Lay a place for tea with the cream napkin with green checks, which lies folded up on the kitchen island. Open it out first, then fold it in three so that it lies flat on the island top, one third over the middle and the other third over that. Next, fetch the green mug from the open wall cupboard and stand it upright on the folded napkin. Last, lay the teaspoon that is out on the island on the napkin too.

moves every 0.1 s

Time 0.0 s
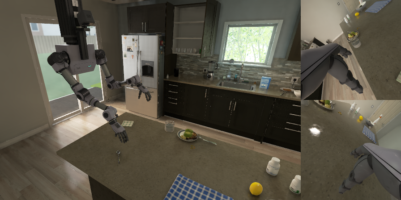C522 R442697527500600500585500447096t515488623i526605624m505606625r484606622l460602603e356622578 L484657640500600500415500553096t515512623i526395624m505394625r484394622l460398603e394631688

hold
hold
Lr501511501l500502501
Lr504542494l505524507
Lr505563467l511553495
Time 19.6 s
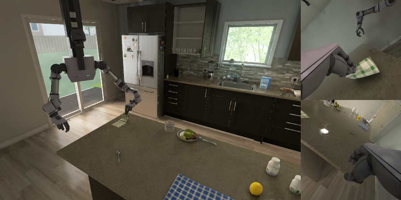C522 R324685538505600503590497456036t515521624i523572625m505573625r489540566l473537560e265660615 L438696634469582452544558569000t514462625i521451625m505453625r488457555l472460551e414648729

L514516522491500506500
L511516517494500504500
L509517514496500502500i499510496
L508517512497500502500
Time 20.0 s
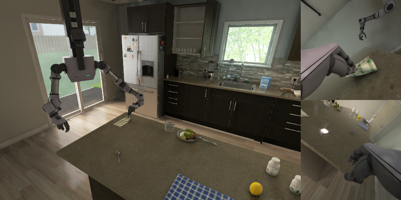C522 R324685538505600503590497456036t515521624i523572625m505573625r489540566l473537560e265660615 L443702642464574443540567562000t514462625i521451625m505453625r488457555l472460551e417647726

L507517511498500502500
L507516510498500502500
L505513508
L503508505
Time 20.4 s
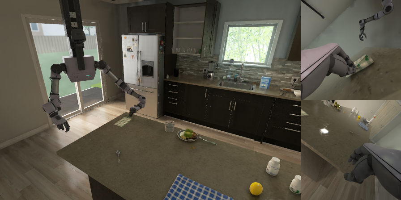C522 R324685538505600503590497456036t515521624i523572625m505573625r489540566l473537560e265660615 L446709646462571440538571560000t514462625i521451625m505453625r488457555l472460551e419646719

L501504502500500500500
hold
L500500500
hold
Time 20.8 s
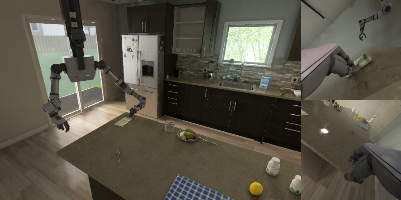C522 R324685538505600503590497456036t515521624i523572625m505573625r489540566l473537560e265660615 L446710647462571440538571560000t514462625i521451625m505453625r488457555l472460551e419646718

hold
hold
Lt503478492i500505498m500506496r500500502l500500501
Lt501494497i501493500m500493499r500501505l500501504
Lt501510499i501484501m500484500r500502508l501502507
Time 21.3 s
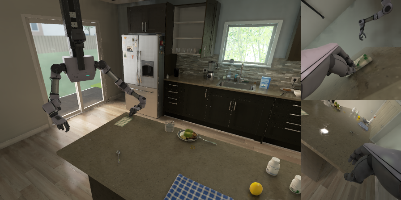C522 R324685538505600503590497456036t515521624i523572625m505573625r489540566l473537560e265660615 L446709647462571440538571560000t515461624i521447626m505449625r488458559l473461553e419646718

Lt500515500i502483501m500480501r500500506l500500505
Lt500516500i501486500m500483501r500501505l500501504
Lt500509500i501492499m500492500r500501503l500501503
Lt500508500i500497499
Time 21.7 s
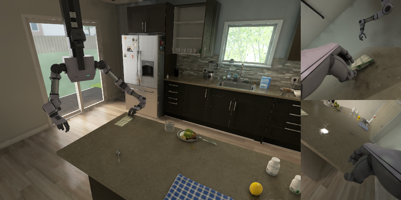C522 R324685538505600503590497456036t515521624i523572625m505573625r489540566l473537560e265660615 L446709647462571440538571560025t516471623i522431625m505431625r489460565l473462559e419646718

Lt499508501
Lt499509501
Lt499510502
Lt499510502
Lt499511502
L502501504
L504500507t498512502
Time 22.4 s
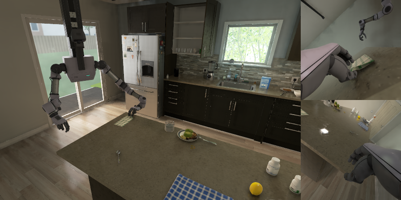C522 R324685538505600503590497456036t515521624i523572625m505573625r489540566l473537560e265660615 L446709647462571440538571559027t516473624i522431625m505431625r489460566l473462560e419646718

L505500509t498512502
L505500509t498512501
L504500509
L504499509t499511501
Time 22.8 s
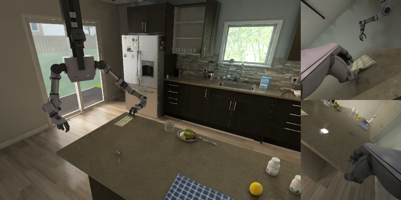C522 R324685538505600503590497456036t515521624i523572625m505573625r489540566l473537560e265660615 L449708651462571440538571559031t515477624i522431625m505431625r489460566l473462560e420645719

L503500507
hold
hold
L501491502504497498500t499507501
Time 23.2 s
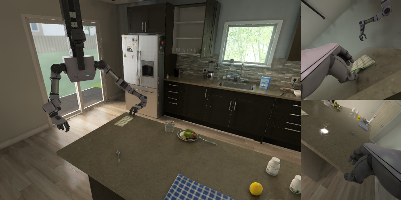C522 R324685538505600503590497456036t515521624i523572625m505573625r489540566l473537560e265660615 L450708652462571440538571559032t515478625i522431625m505431625r489460566l473462560e421644719

L500480501508494495500
L498473501510493495500t500499500
L497471499510493495500t501493499
L498471498510492495500t501492499
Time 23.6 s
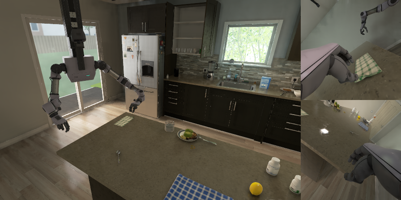C522 R324685538505600503590497456036t515521624i523572625m505573625r489540566l473537560e265660615 L450697652474582449536557574034t515480625i522431625m505431625r489460566l473462560e420639740

L498473499509492495500
L498480499506495496500
L498491499
hold
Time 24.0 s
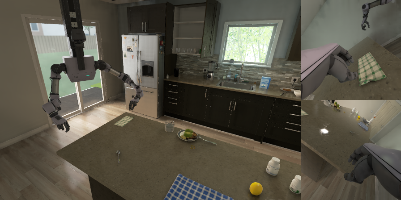C522 R324685538505600503590497456036t515521624i523572625m505573625r489540566l473537560e265660615 L449690652481587454534549580031t515476624i522431625m505431625r489460566l473462560e422629749

hold
hold
B497499506
B489498519
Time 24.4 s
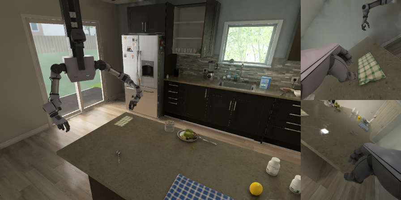C522 R325685539505600503590497457036t515521624i523572625m505573625r489540566l473537560e265660615 L449690654482587454533550580031t515476624i522431625m505431625r489460566l473462560e422629750

B480497534
B471496548
B464494558
B458492568
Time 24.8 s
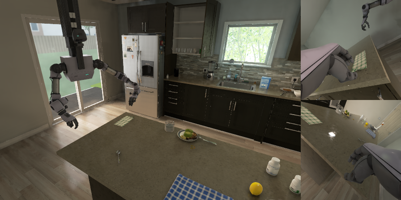C522 R338685553504600504596497471036t515521624i523572625m505573625r489540566l473537560e268660618 L444690685489587452521550584031t515476624i522431625m505431625r489460566l473462560e404629773

B457492571
B457492572
B457492571
B461492565
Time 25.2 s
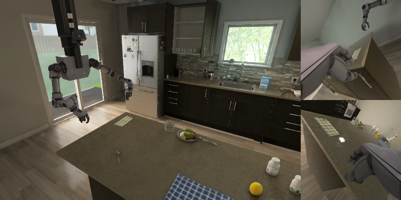C522 R351685572503600505599497489036t515521624i523572625m505573625r489540566l473537560e270660624 L430690722498587450504550587031t515476624i522431625m505431625r489460566l473462560e370629804

B468494553
B475496541
B484498527
B493499512
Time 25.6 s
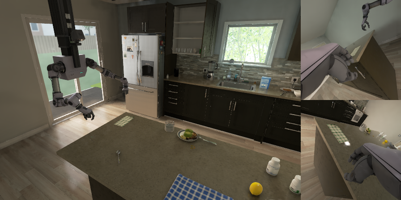C522 R357685587502600505600497503036t515521624i523572625m505573625r489540566l473537560e270660627 L415690747505587450493550586031t515476624i522431625m505431625r489460566l473462560e347629819

hold
hold
hold
hold
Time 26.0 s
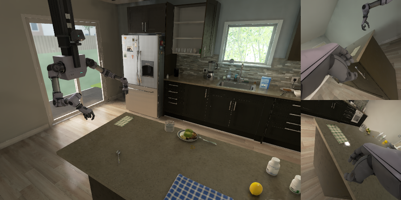C522 R358685587503600505600497503036t515521624i523572625m505573625r489540566l473537560e270660627 L416690746505587450493550586031t515476624i522431625m505431625r489460566l473462560e346630819

hold
hold
R500503500e500503500 L500503500e500503500
R500507500e500508500 L500508500e500508500
R500509500e500509500 L500509500e500509500
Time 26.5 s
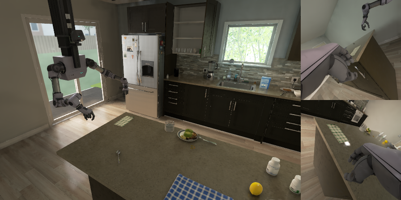C522 R358686587503600505600497503036t515521624i523572625m505573625r489540566l473537560e270662627 L416692746505587450493550586031t515476624i522431625m505431625r489460566l473462560e346631819

hold
hold
hold
hold
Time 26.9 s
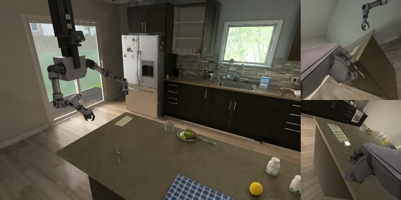C522 R358687587503600505600497503036t515521624i523572625m505573625r489540566l473537560e270663627 L416693746505587450493550586031t515476624i522431625m505431625r489460566l473462560e346632819

R507502505 L501502487502499501500t500502500i500498500m500498500
R515504509 L503502472504497502500i500497500m500497500
R523505512 L505502459505495502500t500502500
R527506515 L506503451506494502500
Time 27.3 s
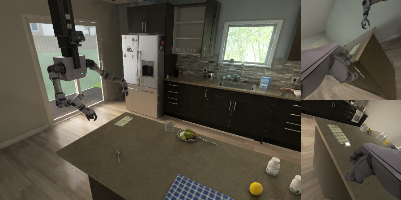C522 R364689590503600505600497503036t515521624i523572625m505573625r489540566l473537560e277664632 L417694736504589455488545588035t515478624i523428625m505428625r489460566l473462560e344641813

R529506517 L507503447506494502500
R530506516 L508502446507493502500
R530506516 L508502447507493502500
R529507517 L507503447507493503500
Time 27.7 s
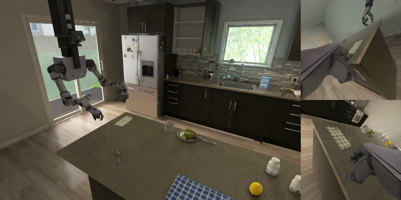C522 R375692596503600506600497503036t515521624i523572625m505573625r489540566l473537560e290662640 L420695716505593463479537590036t515478624i523428625m505428625r489460566l473462560e342659788

R529506517 L506504448507494503500
R529506516 L507504448508494502500
R529507517 L507504447508494502500
R529506516 L507504448507494502500
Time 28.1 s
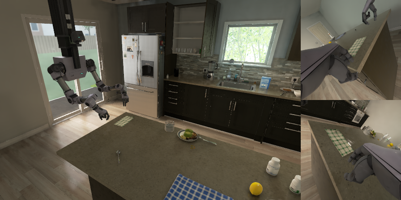C522 R389695604502600505600497503036t515521624i523572625m505573625r489540566l473537560e300658646 L423697691503596474468526591036t515478624i523428625m505428625r489460566l473462560e342665756

R530507517 L507504447507494502500
R529507516 L507503448507494502500
R529506517500499500500 L506503447507494503500
R529506517 L506504448508494503500
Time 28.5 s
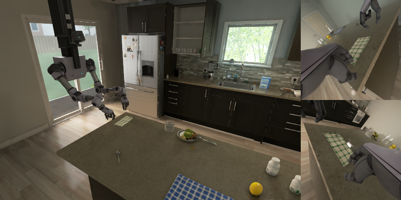C522 R401698612502600506600498503036t515521624i523572625m505573625r489540566l473537560e309652650 L426699669500599484459515590036t515478624i523428625m505428625r489460566l473462560e344660730

R529506517 L507504448508494502500
R528506516 L507504448507494502500
R523505513 L506503458505495501500
R517504510 L505503470504496500500
